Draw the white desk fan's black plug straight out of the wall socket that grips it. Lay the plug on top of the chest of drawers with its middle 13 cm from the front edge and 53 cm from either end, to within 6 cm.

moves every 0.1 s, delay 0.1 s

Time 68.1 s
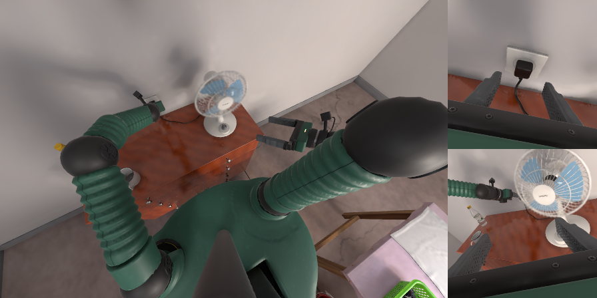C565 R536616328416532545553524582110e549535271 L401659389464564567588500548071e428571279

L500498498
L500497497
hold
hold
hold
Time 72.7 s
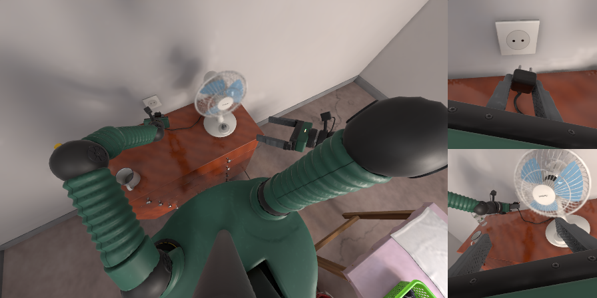C565 R536616328416531545552524582110e549535271 L406670380470557576595520522035e421572277

L513501476499524518500
L512502476500524518500
L511503475500524518500
L511504475499525519500e489498489
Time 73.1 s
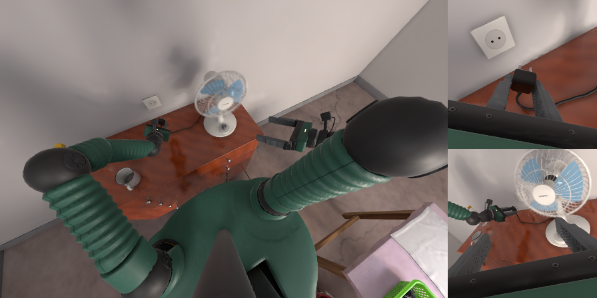C565 R536616328416531545552524582110e549535271 L412671370483552584588546489035e414570272

L510505474499525519500e491498490
L510505474499524519500
L510506474499524519500
L510507474499524519500
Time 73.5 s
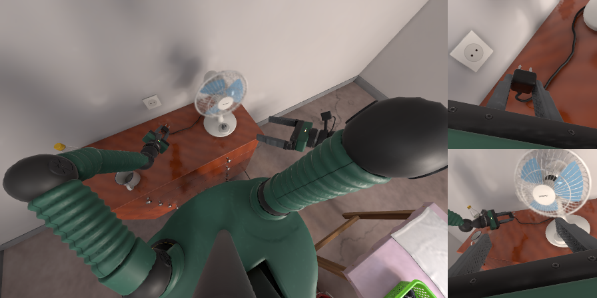C565 R536616328416532545552524582110e549535271 L417673360500550587563567461035e410569267

L510508474499524518500
L509509474499524518500
L509510473499524519500
L508511473499524519500
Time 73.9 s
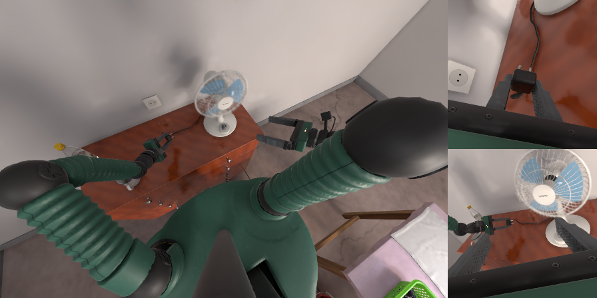C565 R536616328416532545552524582110e549535271 L422677349516553583525579445035e407568264

L509512474499524519500
L508513475499523518500
L508513477499516513500e504500504
L508514478499509508500
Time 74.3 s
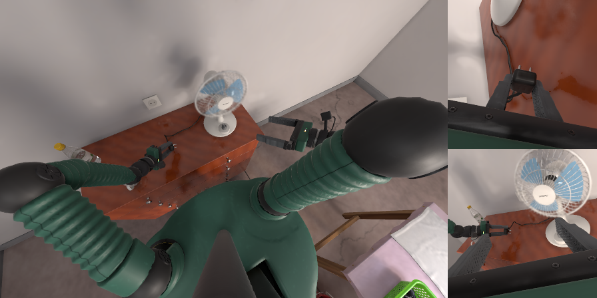C565 R536616328416532545553524582110e549535271 L426683338529560575482580443035e407567263

L507513483499504504500
L505511488
L503506493
hold
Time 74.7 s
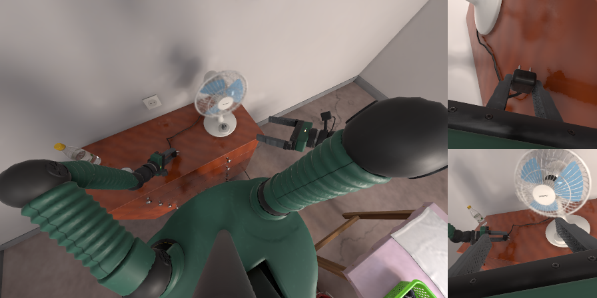C565 R536616328416532545553524582110e549535271 L428688332529561573477579443035e407569265

hold
L500498499
hold
L500501499
L500504499
L500505499
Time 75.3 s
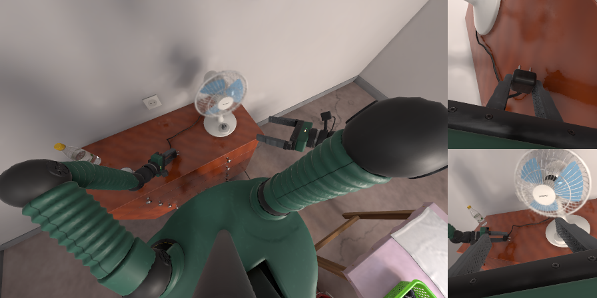C565 R536616328416532545553524582110e549535271 L428688332529561573477579443035e407570265

L500504499
L500504499
L500504498
L500504498
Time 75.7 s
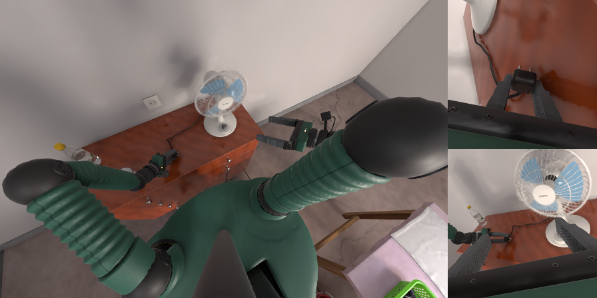C565 R536616328416532545553524582110e549535271 L429691333529561573477579443035e406573267

L500505499
L500498499
hold
hold
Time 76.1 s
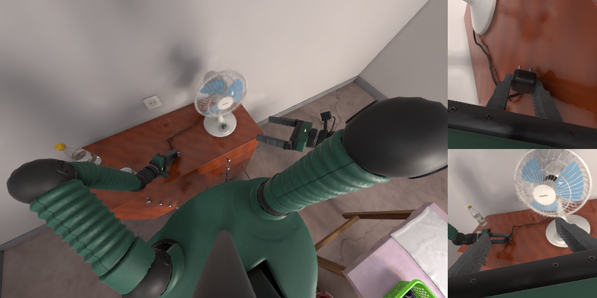C565 R536616328416531545553523582110e549535272 L428692333529561574477579444035e405574267

hold
hold
hold
L500499499500500500510
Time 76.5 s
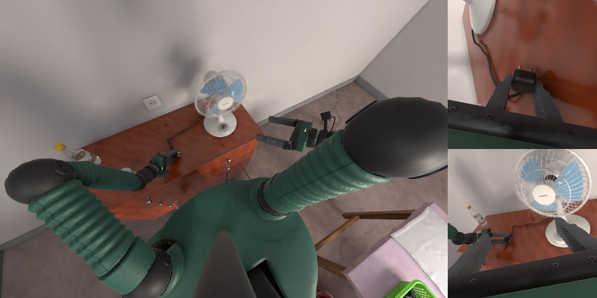C565 R536616328416532545553524582110e549535271 L429692332529561573477579443035e406573267

L500499499500500500507
hold
hold
L500499500500500500516
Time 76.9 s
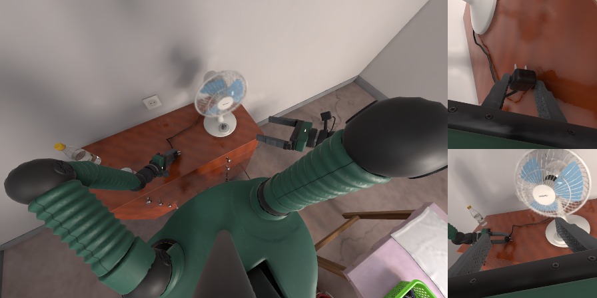C565 R536616328416532545553524582110e549535272 L429691333529561574477579443043e405573267

L501495502
L501492501499500500523
L498493494499500500500
L494492486499500500512
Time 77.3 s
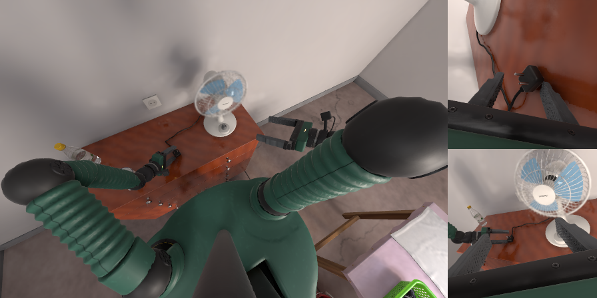C565 R535616328416531545552524582110e549535272 L429689333529561573477579443068e406570266

L490487477498500501500
L489480472496500502512
L492467477494500503500
L495457484492500503500
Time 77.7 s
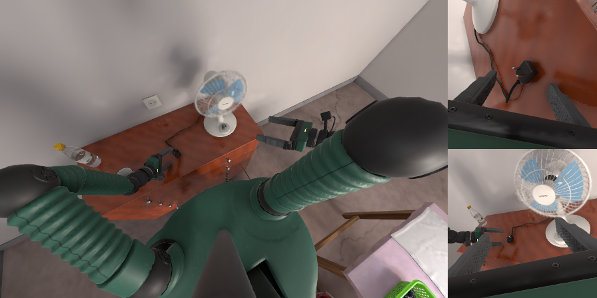C565 R536616328416532545552524582110e549535271 L426684325528564571476577440092e408564259

L497453490491501503500
L498457494492501503500
L498468497494500502500
L499480498497500501500
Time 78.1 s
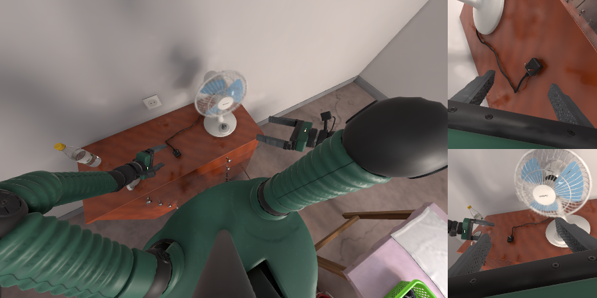C565 R536616328416531545552524582110e549535272 L424666321525573563473568432092e421546246

L500490499
hold
hold
hold
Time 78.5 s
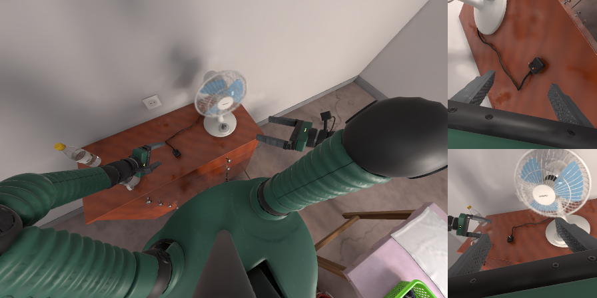C565 R536616328416532545552524582110e549535272 L424661320524575561472566430092e425543242

hold
hold
hold
hold
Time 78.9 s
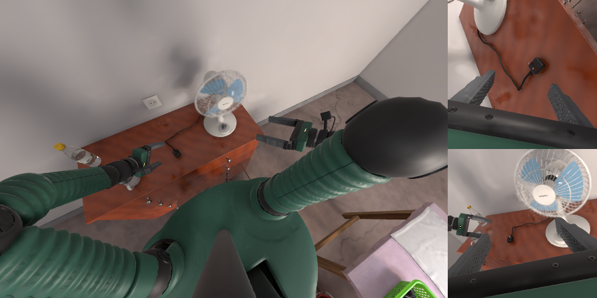C565 R536616328416532545553524582110e549535272 L424661320525575561472566430092e425543242

hold
hold
hold
hold
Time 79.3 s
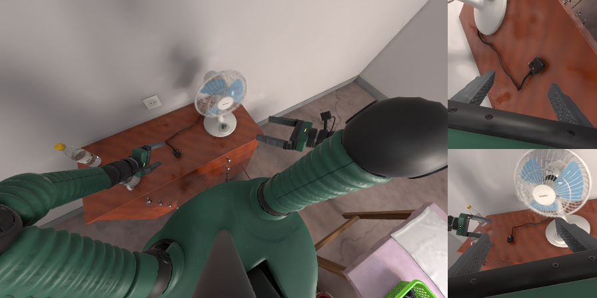C565 R536616328416532545553524582110e549535272 L424661320525575561472566430092e425543242

done
